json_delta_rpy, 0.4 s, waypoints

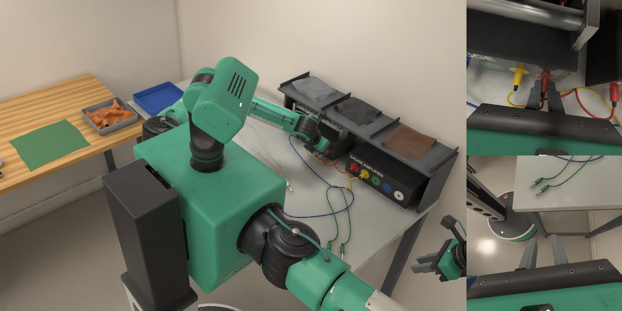R 442 -392 985, -10 59 -80, 99 15 -1, 26. L 713 160 891, 61 0 -79, 0 -100 0, 13. Base. Camera -343 -571 1891, 49 59 -64, 77 -64 0

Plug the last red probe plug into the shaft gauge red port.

{"right": {"position": {"x": 1.1, "y": -0.1, "z": -0.6}, "rotation": {"roll": 0.0, "pitch": 0.1, "yaw": 0.0}}, "left": {"position": {"x": 8.4, "y": -0.2, "z": -1.2}, "rotation": {"roll": -0.3, "pitch": 0.6, "yaw": 0.0}, "grip": 0.07}, "base": {"forward": 0.2, "left": 0.2, "turn_left": 0.0}}
